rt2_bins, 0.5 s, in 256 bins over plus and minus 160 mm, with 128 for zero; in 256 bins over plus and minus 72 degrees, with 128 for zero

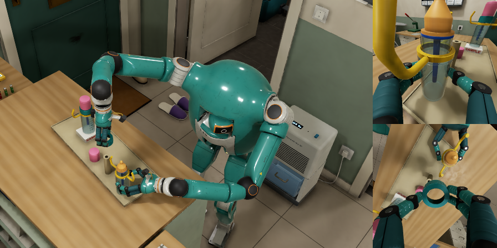R 548 -271 251, 0 0 -100, 93 37 0, 44, tips 0 -30 145, 12 31 146, -12 31 146. L 571 -182 77, 19 -95 -25, -98 -19 -1, 48, tips 0 33 145, 12 -32 146, -12 -33 146. Base. Camera 1439 495 1500, -63 -31 -71, -49 87 6

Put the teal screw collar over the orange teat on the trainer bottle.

0 145 189 107 128 128 128 195 128 128 128 128 128 128 128 128 128 128 128 128 128 128 128 187 128 128 128 128 128 128 128 128 128 128 128 128
